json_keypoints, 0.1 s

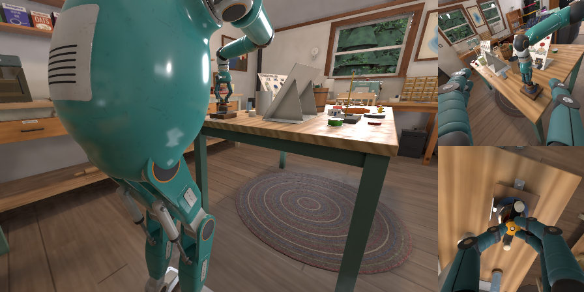R 533 37 886, 1 0 -100, -11 99 0, 9, tips 0 -13 143, 12 13 145, -12 13 145. L 418 260 1142, 63 -73 -25, -76 -54 -35, 126, tips 0 75 145, 12 -74 147, -12 -74 147. Base. Camera -418 -471 936, 83 47 -29, 49 -87 -2
{"right": {"points": [531.5, 36.3, 1006.3, 534.4, 22.2, 886.3, 531.3, 51.0, 886.3], "thumb": [0.0, -13.5, 143.5], "index": [11.5, 12.6, 145.0], "middle": [-11.5, 12.6, 144.8]}, "left": {"points": [341.7, 347.8, 1172.1, 361.8, 220.3, 1116.7, 473.4, 299.2, 1168.2], "thumb": [0.0, 75.1, 145.4], "index": [11.5, -74.1, 146.5], "middle": [-11.5, -74.1, 146.5]}, "base": [0.0, 0.0, 0.000]}

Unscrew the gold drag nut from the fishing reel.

{"right": {"points": [532.3, 37.2, 1006.3, 537.6, 27.8, 886.4, 528.9, 45.8, 886.3], "thumb": [0.0, -1.5, 138.5], "index": [11.5, 3.7, 142.0], "middle": [-11.5, 3.1, 141.8]}, "left": {"points": [341.7, 348.0, 1171.9, 361.7, 220.5, 1116.5, 473.4, 299.4, 1168.0]}}
